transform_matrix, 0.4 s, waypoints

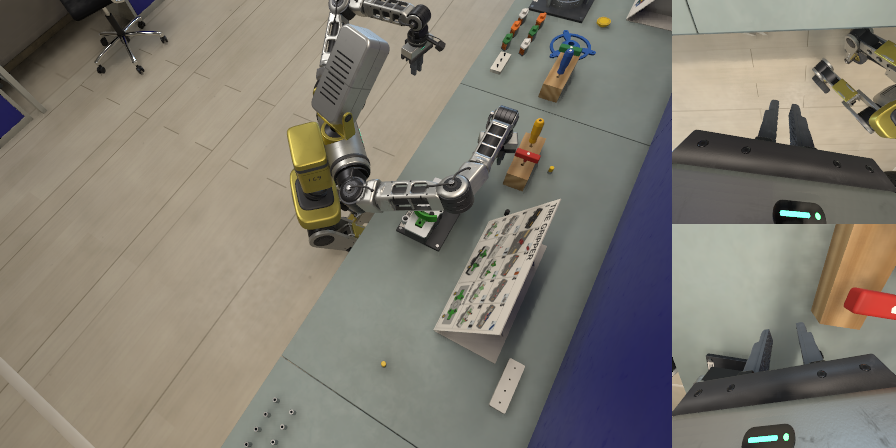R 511 -159 116, 1 1 -100, 94 -34 0, 35. L 375 241 197, -1 0 -100, -86 -51 0, 16. Base. Camera -13 -907 1316, -2 48 -88, 97 -21 -13
right matrix: 0.336 0.942 0.007 0.511 0.942 -0.336 0.014 -0.159 0.015 0.002 -1.000 0.116; gripper: 0.035
left matrix: 0.505 -0.863 -0.006 0.375 -0.863 -0.505 0.002 0.241 -0.004 0.004 -1.000 0.197; gripper: 0.016
base: 0.000 0.000 0.000

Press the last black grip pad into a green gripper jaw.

right matrix: 0.351 0.936 -0.001 0.528 0.936 -0.351 -0.001 -0.299 -0.001 -0.001 -1.000 0.049
left matrix: 0.505 -0.863 -0.006 0.375 -0.863 -0.505 0.003 0.241 -0.005 0.003 -1.000 0.197
